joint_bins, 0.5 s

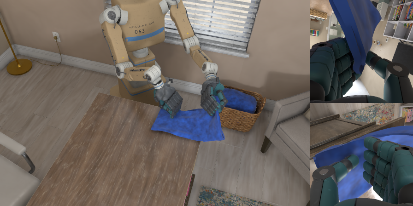R joints 50 11 82 24 -94 -14, 737 -126 821, 45 27 -85, 73 44 53, 9, tips 0 -19 181, 43 16 183, 14 16 183, -14 16 183, -43 16 183. L joints 66 6 48 32 -30 -96, 935 22 964, 88 -41 -21, 36 90 -24, 1, tips 0 18 181, 43 -9 184, 14 -9 184, -14 -9 184, -43 -9 184. Torso joints 366. Camera 1728 -751 2145, -61 31 -73, 45 89 0

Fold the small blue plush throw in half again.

128 128 128 128 128 128 17 128 128 128 128 128 128 128 128 128 128 128 128 128 128 128 128 124 139 130 121 91 0 128 128 128 128 128 128 128 128 128 128 128 128 128 128 128 128
